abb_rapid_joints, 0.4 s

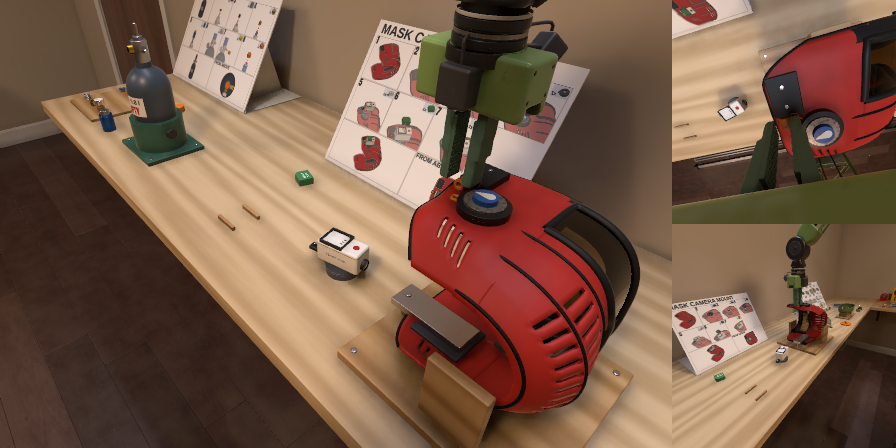R joints 13 36 104 0 40 11, 811 -174 220, 0 1 -100, -42 -91 0, 17. Torso joints 655. Camera 382 -217 462, 74 32 -59, 40 -92 1
MoveAbsJ [13.2,35.9,104.4,0.4,39.9,11.2], vmax, fine, tool0;
g_MoveTo 16.6;
Set_torso [654.6];

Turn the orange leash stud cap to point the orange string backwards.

MoveAbsJ [13.0,35.6,104.0,0.2,40.7,0.3], vmax, fine, tool0;
